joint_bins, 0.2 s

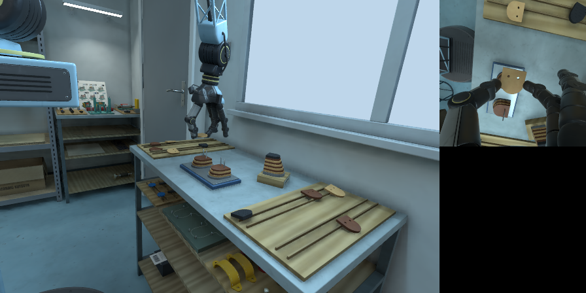R joints 16 37 26 124 -19 25 14, 576 87 137, -4 12 -99, 99 16 -2, 43, tips 0 -36 176, 30 98 176, 0 31 178, -30 98 176. Torso joints 554. Base. Camera 134 -631 307, 57 78 -25, 81 -58 7

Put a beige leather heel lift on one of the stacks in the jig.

130 125 123 132 138 121 142 48 128 128 128 128 128 128 128 128 128 128 128 128 128 128 128 128
